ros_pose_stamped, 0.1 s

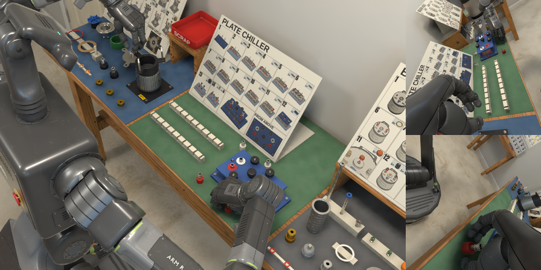R 378 -242 18, 24 11 -97, -39 92 0, 35, tips 15 21 124, 24 71 125, 6 71 125, -10 40 66, -21 39 60. L 402 265 264, 0 0 -100, -39 92 0, 14, tips 15 -32 124, 24 -61 126, 6 -61 125, -10 -40 66, -21 -39 59. Base. Camera -105 -747 1103, 41 53 -75, 79 -61 0
right_pose: {position: {x: 0.3783, y: -0.2420, z: 0.0179}, orientation: {x: -0.197, y: 0.972, z: 0.029, w: 0.129}}
right_gripper: {position: 0.0347}
right_thumb: {thumb_x: 0.0147, thumb_y: 0.0215, thumb_z: 0.1238}
right_index: {index_x: 0.0237, index_y: 0.0714, index_z: 0.1249}
right_middle: {middle_x: 0.0058, middle_y: 0.0710, middle_z: 0.1250}
right_ring: {ring_x: -0.0097, ring_y: 0.0403, ring_z: 0.0658}
right_little: {little_x: -0.0211, little_y: 0.0387, little_z: 0.0598}
left_pose: {position: {x: 0.4017, y: 0.2645, z: 0.2641}, orientation: {x: 0.198, y: -0.980, z: 0.001, w: 0.001}}
left_gripper: {position: 0.0140}
left_thumb: {thumb_x: 0.0147, thumb_y: -0.0323, thumb_z: 0.1242}
left_index: {index_x: 0.0242, index_y: -0.0611, index_z: 0.1256}
left_middle: {middle_x: 0.0063, middle_y: -0.0614, middle_z: 0.1250}
left_ring: {ring_x: -0.0096, ring_y: -0.0397, ring_z: 0.0660}
left_little: {little_x: -0.0211, little_y: -0.0386, little_z: 0.0592}
base: {forward: 0.0000, left: 0.0000, turn_left: 0.000}

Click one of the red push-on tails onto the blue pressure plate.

right_pose: {position: {x: 0.3779, y: -0.2413, z: 0.0172}, orientation: {x: -0.197, y: 0.972, z: 0.029, w: 0.129}}
right_gripper: {position: 0.0349}
right_thumb: {thumb_x: 0.0149, thumb_y: 0.0213, thumb_z: 0.1238}
right_index: {index_x: 0.0238, index_y: 0.0720, index_z: 0.1249}
right_middle: {middle_x: 0.0058, middle_y: 0.0700, middle_z: 0.1250}
right_ring: {ring_x: -0.0098, ring_y: 0.0400, ring_z: 0.0653}
right_little: {little_x: -0.0208, little_y: 0.0386, little_z: 0.0598}
left_thumb: {thumb_x: 0.0147, thumb_y: -0.0324, thumb_z: 0.1242}
left_index: {index_x: 0.0241, index_y: -0.0609, index_z: 0.1255}
left_middle: {middle_x: 0.0062, middle_y: -0.0608, middle_z: 0.1250}
left_ring: {ring_x: -0.0097, ring_y: -0.0398, ring_z: 0.0659}
left_little: {little_x: -0.0208, little_y: -0.0386, little_z: 0.0592}
